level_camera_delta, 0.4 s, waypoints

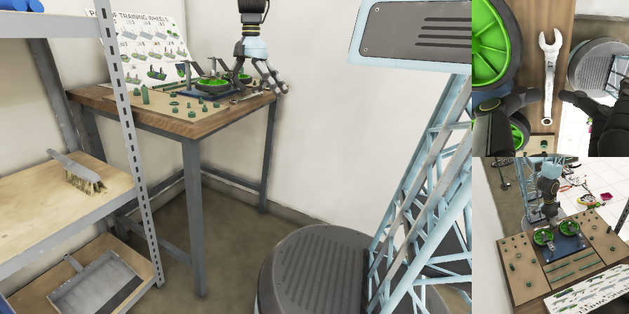R 53 185 828, 2 100 -2, 85 -3 -53, 27, tips 0 -27 158, 30 124 157, 0 24 160, -30 125 157. Base. Camera 1012, 2 49 87, 100 -3 0

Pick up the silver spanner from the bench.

R499521500500500500499t500500500i500501500m500501500r500500499 B500500500
